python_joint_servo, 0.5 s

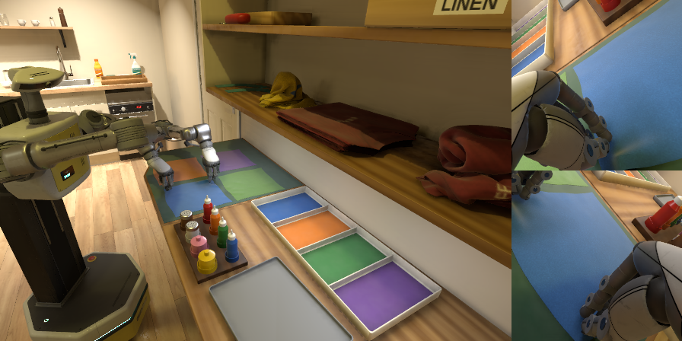R joints 105 12 -91 97 -104 96 -42, 468 107 23, 0 0 -100, 84 -54 0, 0, tips 17 44 135, 26 57 137, 7 57 135, -10 44 69. L joints 48 55 -39 110 76 -67 -1, 652 203 24, 0 -1 -100, -57 82 0, 0, tips 19 -53 131, 26 -63 136, 6 -51 131, -11 -45 63. Torso joints 580. Base. Camera 896 -1007 699, -1 89 -46, 100 3 2
right.servo_j([1.838, 0.203, -1.593, 1.688, -1.819, 1.678, -0.726])
right.gripper.move(0.000)
right.move_thumb(0.017, 0.044, 0.135)
right.move_index(0.026, 0.057, 0.137)
right.move_middle(0.007, 0.057, 0.135)
right.move_ring(-0.010, 0.044, 0.069)
left.servo_j([0.835, 0.968, -0.686, 1.915, 1.324, -1.173, -0.023])
left.gripper.move(0.000)
left.move_thumb(0.019, -0.053, 0.131)
left.move_index(0.026, -0.063, 0.136)
left.move_middle(0.006, -0.051, 0.131)
left.move_ring(-0.011, -0.045, 0.063)
torso.move(0.580)
base.move(0.000, 0.000, 0.000)

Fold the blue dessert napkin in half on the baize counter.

right.servo_j([1.841, 0.239, -1.609, 1.674, -1.836, 1.664, -0.771])
right.gripper.move(0.059)
right.move_thumb(0.013, 0.013, 0.134)
right.move_index(0.026, 0.089, 0.135)
right.move_middle(0.007, 0.088, 0.135)
right.move_ring(-0.010, 0.044, 0.071)
left.servo_j([0.841, 0.949, -0.692, 1.942, 1.288, -1.168, 0.020])
left.gripper.move(0.059)
left.move_thumb(0.012, -0.013, 0.133)
left.move_index(0.026, -0.089, 0.135)
left.move_middle(0.007, -0.089, 0.135)
left.move_ring(-0.011, -0.043, 0.072)
